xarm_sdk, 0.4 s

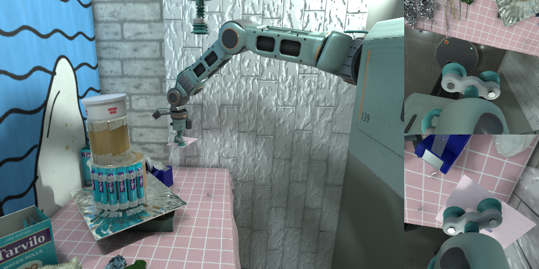R 588 -578 151, 0 0 -100, 49 -87 0, 0. L 451 -83 541, 0 0 -100, 0 -100 0, 40. Camera 390 513 514, 9 -95 -28, -100 -10 0
right.set_servo_cartesian([587.8, -578.3, 150.7, 179.8, -0.2, 29.4])
right.set_gripper_position(0)
left.set_servo_cartesian([450.8, -83.0, 541.2, -180.0, 0.0, 0.0])
left.set_gripper_position(850)

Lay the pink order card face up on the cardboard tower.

right.set_servo_cartesian([600.0, -552.8, 155.6, 179.8, -0.1, 46.7])
left.set_servo_cartesian([451.1, -83.2, 541.1, -180.0, 0.0, 0.0])
